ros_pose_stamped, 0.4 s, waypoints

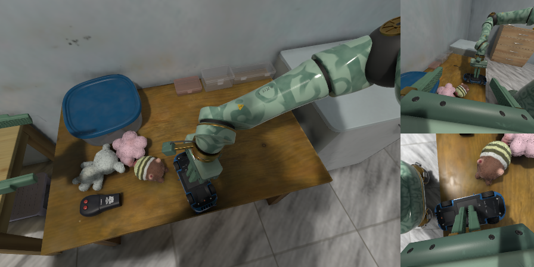R 518 -42 69, -6 29 -96, 98 17 -1, 8. L 551 236 294, 19 -95 -24, -98 -17 -9, 110. Camera 318 -16 607, 51 -13 -85, -24 -97 0
right_pose: {position: {x: 0.5183, y: -0.0424, z: 0.0695}, orientation: {x: -0.636, y: -0.757, z: -0.091, w: 0.117}}
right_gripper: {position: 0.0077}
left_pose: {position: {x: 0.5508, y: 0.2360, z: 0.2937}, orientation: {x: 0.585, y: -0.529, z: 0.494, w: 0.367}}
left_gripper: {position: 0.1100}

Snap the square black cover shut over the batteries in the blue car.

right_pose: {position: {x: 0.4894, y: -0.0612, z: 0.1325}, orientation: {x: -0.636, y: -0.757, z: -0.092, w: 0.117}}
right_gripper: {position: 0.0558}
left_pose: {position: {x: 0.5502, y: 0.2357, z: 0.2944}, orientation: {x: 0.584, y: -0.529, z: 0.494, w: 0.367}}
